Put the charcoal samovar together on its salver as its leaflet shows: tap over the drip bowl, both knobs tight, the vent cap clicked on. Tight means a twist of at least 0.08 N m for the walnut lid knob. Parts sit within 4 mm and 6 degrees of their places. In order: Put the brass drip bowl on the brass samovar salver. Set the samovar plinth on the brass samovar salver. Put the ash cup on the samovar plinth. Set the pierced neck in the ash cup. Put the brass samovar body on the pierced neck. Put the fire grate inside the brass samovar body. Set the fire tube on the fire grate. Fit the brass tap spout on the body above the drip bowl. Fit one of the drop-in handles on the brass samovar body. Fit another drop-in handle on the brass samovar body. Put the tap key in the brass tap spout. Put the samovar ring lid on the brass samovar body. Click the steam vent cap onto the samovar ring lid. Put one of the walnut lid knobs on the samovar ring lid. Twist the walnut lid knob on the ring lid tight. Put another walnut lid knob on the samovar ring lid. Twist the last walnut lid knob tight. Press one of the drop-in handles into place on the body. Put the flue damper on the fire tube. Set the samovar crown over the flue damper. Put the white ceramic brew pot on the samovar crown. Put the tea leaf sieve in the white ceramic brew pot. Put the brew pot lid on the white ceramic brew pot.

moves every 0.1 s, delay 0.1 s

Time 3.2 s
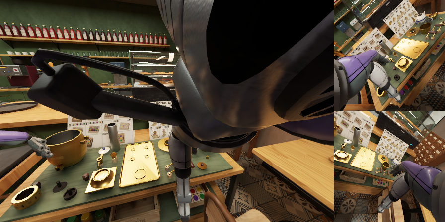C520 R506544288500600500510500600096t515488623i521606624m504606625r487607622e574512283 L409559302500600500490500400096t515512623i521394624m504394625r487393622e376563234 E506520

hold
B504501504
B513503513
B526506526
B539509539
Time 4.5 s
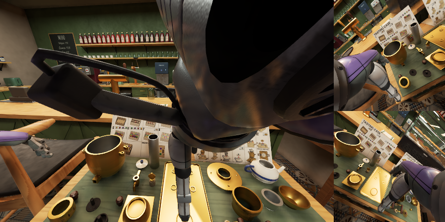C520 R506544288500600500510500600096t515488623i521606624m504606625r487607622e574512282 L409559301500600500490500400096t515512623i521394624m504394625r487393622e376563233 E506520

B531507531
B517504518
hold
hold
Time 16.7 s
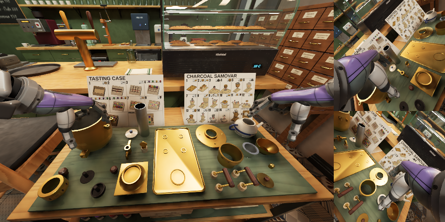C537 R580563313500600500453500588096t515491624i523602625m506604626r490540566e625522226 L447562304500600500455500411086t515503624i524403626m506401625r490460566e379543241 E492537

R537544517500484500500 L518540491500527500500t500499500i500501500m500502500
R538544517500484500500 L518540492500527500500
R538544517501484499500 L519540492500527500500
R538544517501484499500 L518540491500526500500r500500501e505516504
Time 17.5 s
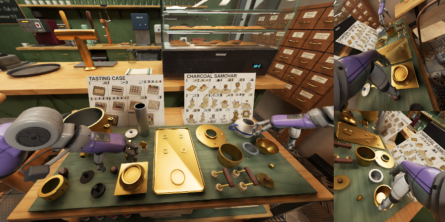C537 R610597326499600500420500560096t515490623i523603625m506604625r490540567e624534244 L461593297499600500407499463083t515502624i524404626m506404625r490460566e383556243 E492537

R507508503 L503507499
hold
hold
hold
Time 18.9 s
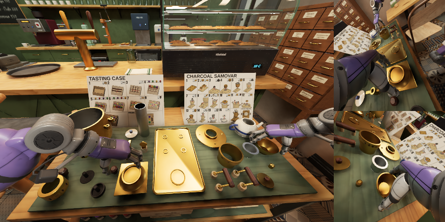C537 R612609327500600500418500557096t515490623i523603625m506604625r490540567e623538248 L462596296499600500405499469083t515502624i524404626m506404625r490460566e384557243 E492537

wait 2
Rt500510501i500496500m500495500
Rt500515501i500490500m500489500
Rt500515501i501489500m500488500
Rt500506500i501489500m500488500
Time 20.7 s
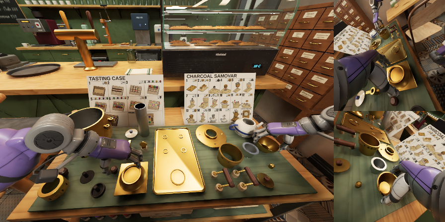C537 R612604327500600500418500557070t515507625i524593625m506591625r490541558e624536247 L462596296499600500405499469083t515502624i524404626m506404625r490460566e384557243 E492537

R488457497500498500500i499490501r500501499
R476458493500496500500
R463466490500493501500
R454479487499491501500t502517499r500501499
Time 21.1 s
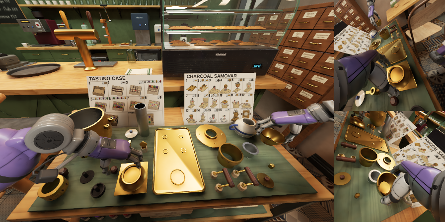C537 R603588325500600500415500552070t515507625i524593625m506591625r490542557e625532242 L462596296499600500405499469083t515502624i524404626m506404625r490460566e384557243 E492537

R448489486499490500500
R446496485500490500500
R445500485500490501500
R445501485500490501500
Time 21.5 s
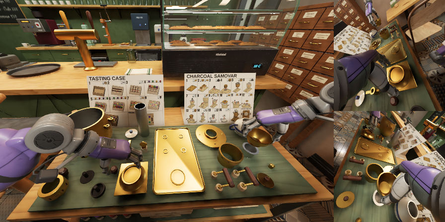C537 R581585319501600500408501540070t516507625i523593625m506591625r490543556e625532242 L462596296499600500405499469083t515502624i524404626m506404625r490460566e384557243 E492537

R446501485500490501500
R447501485500490501500
R445501484500490501500
R446500485500490501500
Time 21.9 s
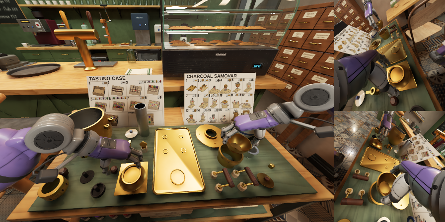C537 R559586312500600500403500526070t516507625i523593625m506591625r490543556e623535248 L462596296499600500405499469083t515502624i524404626m506404625r490460566e384557243 E492537

R447500485500491500500e491511528
R446500485500490500500
R445500485500490501500
R447501485499490501500t500516499
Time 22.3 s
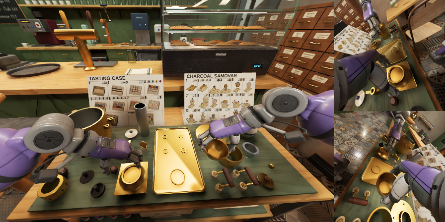C537 R536586306500600500401500512070t516507625i523593625m506591625r490543556e619540261 L462596296499600500405499469083t515502624i524404626m506404625r490460566e384557243 E492537

R447504485500490501500
R447509485500490500500
R454519487500492500500
R463532489500494501500e476520523
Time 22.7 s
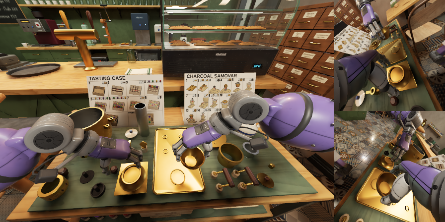C537 R515590300501600500400501499070t515507624i523593625m506591625r490543556e607549276 L462596296499600500405499469083t515502624i524404626m506404625r490460566e384557243 E492537

R477537493500496501500e485518511
R489534496e492515503
R497523499
R500510500
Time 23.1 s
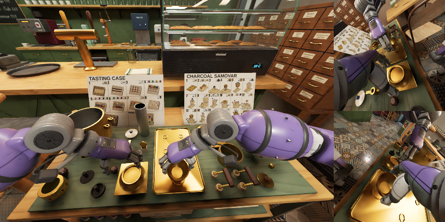C537 R509603298500600500400500495070t515507624i523593625m506591625r490543556e603555279 L462596296499600500405499469083t515502624i524404626m506404625r490460566e384557243 E492537

R500502500
hold
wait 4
R503504501
R505509501
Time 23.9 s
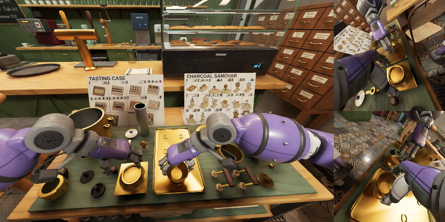C537 R509604298500600500400500495070t515507624i523593625m506591625r490543556e603555279 L462596296499600500405499469083t515502624i524404626m506404625r490460566e384557243 E492537

R504512501
R501510500
R500506500
R500503500
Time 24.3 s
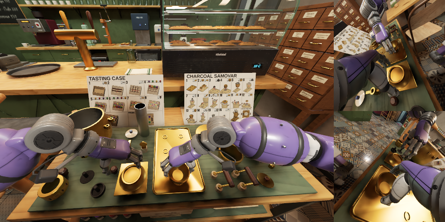C537 R510608298500600500400500495070t515507624i524593625m506590625r490543556e603557278 L462596296499600500405499469083t515502624i524404626m506404625r490460566e384557243 E492537

R500501500500500499500 L500500500
hold
R500501501
Ri498489501m501495500
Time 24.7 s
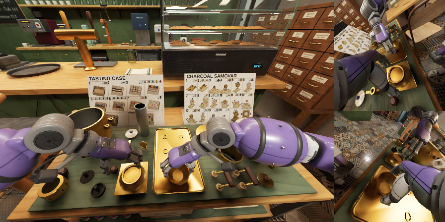C537 R510608298500600500400500495069t516507624i524593625m506590625r490543556e603557278 L462596296499600500405499469083t515502624i524404626m506404625r490460566e384557243 E492537

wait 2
Rt500508500i499495501m500497500
Rt500501500i501500500m499500500
Rt500499500i500501500m500501500
Rt500499500i500501500m500502500
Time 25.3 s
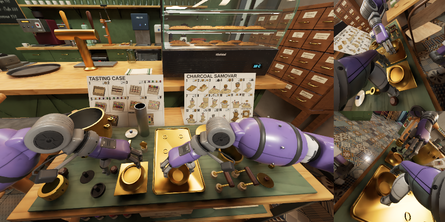C537 R510609298501600500400501495072t516505624i524594625m506591625r490543556e603557278 L462596296499600500405499469083t515502624i524404626m506404625r490460566e384557243 E492537

Rt500498500i499502500m500503500
Rt500497500i500502500m500503500
Rt500489500i500508500m500508500r500499504
Rt500487500i500510499m500510500r500498506
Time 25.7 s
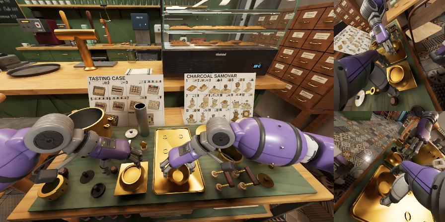C537 R510609298501600500400501495082t516501624i524599625m506595625r490542557e603557278 L462596296499600500405499469083t515502624i524404626m506404625r490460566e384557243 E492537

Ri500506499r500497507
Rt499496499i499500500m500503500r500499505
Ri500498501r500500504
hold
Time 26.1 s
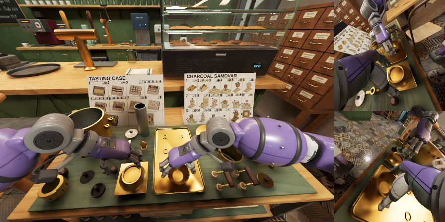C537 R510609298501600500400501495096t515491624i524604625m506603625r490540564e603557278 L462596296499600500405499469083t515502624i524404626m506404625r490460566e384557243 E492537

R500495500 L503503500
R500485500r500500501 L508509499
R500478500 L510515499500500499500
R500476500 L509519499
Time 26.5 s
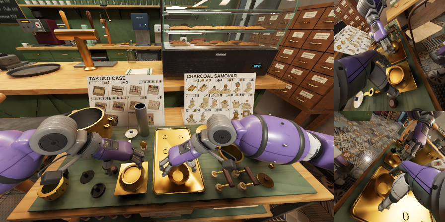C537 R510603298500600500400500495096t515491624i524603625m506603625r490540566e603555279 L465599296500600500405500469083t515502624i524404626m506404625r490460566e385559244 E492537

R500482500 L505520500
R500490500 L502519500
L500514500
L500506500
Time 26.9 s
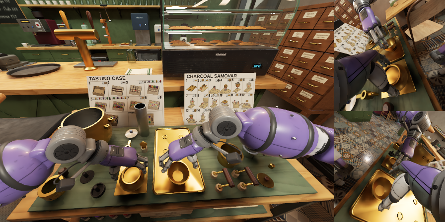C537 R510599298501600500400501495096t515491624i524603625m506603625r490540566e604553279 L466606296500600500405500469083t515502624i524404626m506404625r490460566e386562244 E492537

hold
hold
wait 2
Rt500508501i500496500m500494500 Lt500494500i500505500m500506500
Rt500514501i500491500m500489500 Lt500489500i500510500m500511500
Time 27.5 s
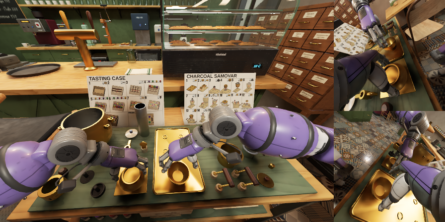C537 R510599298501600500400501495094t515492624i524601626m506601625r490540566e604553279 L466607296500600500405500469080t515501624i524405626m506405625r490460566e386563244 E492537

Rt500514500i500491499m500488500 Lt500488500i500511500m500512500
Rt500511500m500488500 Lt500488500i500505500m501512500
Rt500511500i500493499m500488500 Lt500498500i499500500m500501500r500500499
Rt500514500i500489500m500488500 Lt501485499i499506500m500506499r500500497
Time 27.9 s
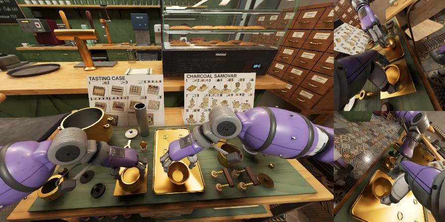C537 R510599298501600500400501495064t515509624i524591625m506585625r490540566e604553279 L466607296500600500405500469064t515491624i524412626m506414626r490460566e386563244 E492537

Rt500513500i500487500m500488500 Lt501472496i499514500m500512497
Rt500510500i500488500m500488500 Lt502466494i499518499m500517496r500500497
Rt500502500i500488500m500495500 Lt502465493i499521498m500520496r500500497
Rt500502500i500495500m500496500 Lt503464492m500520496
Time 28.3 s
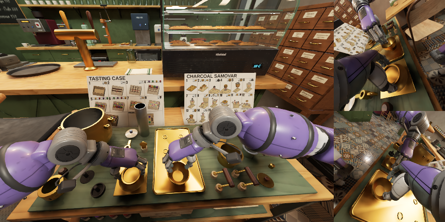C537 R510599298501600500400501495036t515522625i524575625m506572625r490540566e604553279 L466607296500600500405500469060t515489625i524413626m506414625r490460562e386563244 E492537

Rt500502500i500495500 Lr500500497
Rt501507499i500498500m500496499r500500499 Lr500499497
Rt500501500m500499500r500499500
Rr500500501 Lr500499497
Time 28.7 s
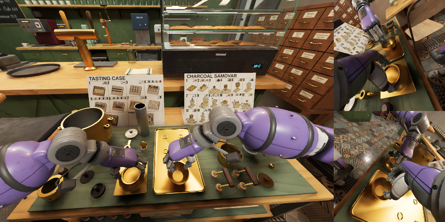C537 R510599298501600500400501495029t515526624i524570625m506569625r490540566e604553279 L466607296500600500405500469060t515489625i524413625m506414625r490459559e386563244 E492537

R505496502500501500500t500498500r500500501
R513488505500504500500
R523479508500508500500 Lr500499499
R531471511500512500500 L500498499
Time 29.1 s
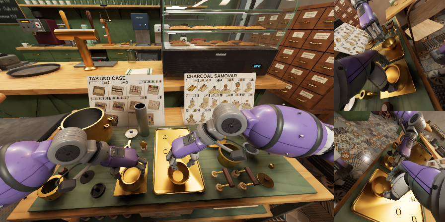C537 R515594300501600500400501501031t515524624i524570625m506570625r490540567e607550276 L466607296500600500405500469060t515489625i524413625m506414625r490458557e386563244 E492537

R536467512500514500500 L500493499
R539464513500514500500 L500485500
R540465513500514500500 L503473503
R540465514500514500500 L507461506500501500500
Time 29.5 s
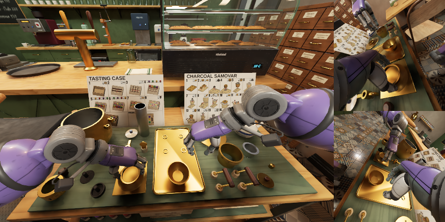C537 R530580305500600500402500520031t515524624i524570625m506570625r490540567e617541264 L466602296500600500405500469060t515489625i524414626m506414625r490458556e386561245 E492537

R540465514499514500500 L517461514
R539465514500514500500 L530470524500501500500e523496541
R539466514500514500500 L540480531500501500500e533499548
R538467513500514500500 L543487534500501500500e538500547
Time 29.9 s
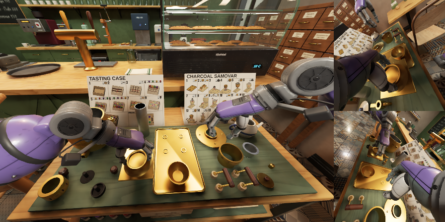C537 R547566311500600500408500540031t515524624i524570625m506570625r490540567e622535254 L477590305500600500404500470060t515489625i525414626m506415625r490458556e394559260 E492537

R533470511500512500500 L544491535500501500500e541500543
R526476509500510500500 L545491536e544498540
R516485506500506499500 L544495537501501500500e544497534
R507494502 L541503537e543498528
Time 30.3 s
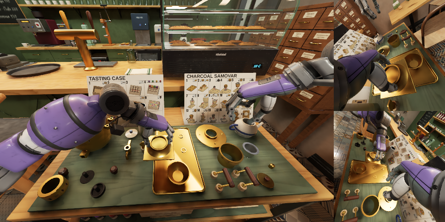C537 R558556315500600500415500552031t515524624i524570625m506570625r490540567e623532250 L495587319499600499404499472060t515489625i525414626m506415625r490458556e412559276 E492537

R502498500500501500500 L534514538501501499500e541502521
R500500500 L525526535e534508513
L515532528e525511506
L506530519e515511502
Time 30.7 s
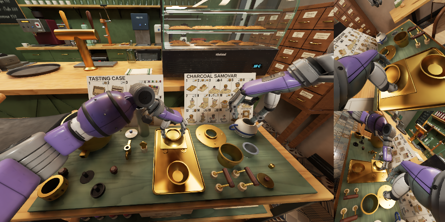C537 R558555315500600500415500553031t515524624i524570625m506570625r490540567e623532250 L506596333500600499404500473060t515489625i525414626m506415625r490458556e427561283 E492537

L501521512e507508499
L499509505501500500500
hold
hold
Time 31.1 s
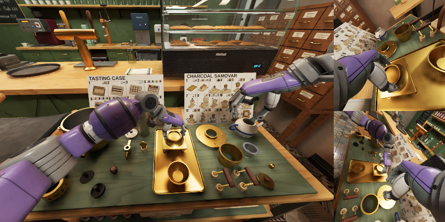C537 R558555315500600500415500553031t515524624i524570625m506570625r490540567e623532250 L507602336500600500404500473060t515489625i525414626m506415625r490458556e429563283 E492537

hold
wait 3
L500502500500499500500
L499507501499498499500
L499509501
